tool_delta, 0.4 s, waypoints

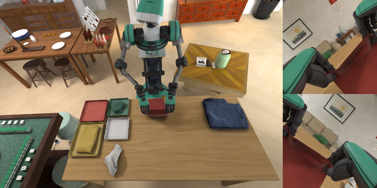R -35 979 564, 14 85 -51, 22 -53 -82, 0, tips 16 34 125, 22 49 125, 4 45 125, -12 47 122, -27 49 109. L 114 978 564, -15 85 -51, 24 53 81, 0, tips 15 -33 124, 21 -48 125, 4 -46 126, -12 -47 122, -28 -49 109. Base. Camera 1108, -7 79 61, 100 9 0

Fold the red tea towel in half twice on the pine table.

R501491494500501497500t500509497i498493498m500499499l500500500 L504509494500499499500t501489497i499506497m500503498r500500500l500500500
